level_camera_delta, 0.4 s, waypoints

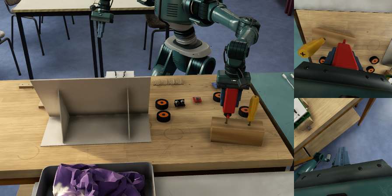R -252 696 1723, -15 91 -39, -93 0 36, 0. L 301 681 1039, 0 100 0, -99 0 14, 42. Base. Camera 844, 0 54 84, 100 0 0

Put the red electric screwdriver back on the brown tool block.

R500500500500500500505 L501506501500500500490 B500500500
